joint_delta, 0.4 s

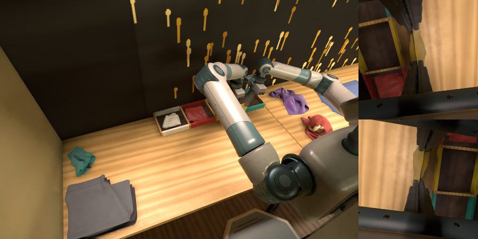R joints 75 29 -70 95 82 -94 -23, 643 -97 179, 2 18 -98, 100 -8 1, 2. L joints 109 7 -124 83 116 -62 -31, 652 -2 175, 0 -2 -100, -100 8 -1, 3. Torso joints 734. Base. Camera -116 633 1097, 63 -25 -73, -37 -93 -1

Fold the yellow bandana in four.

R458557538583487581600502 L526443489476474435453497 T502 B500500500
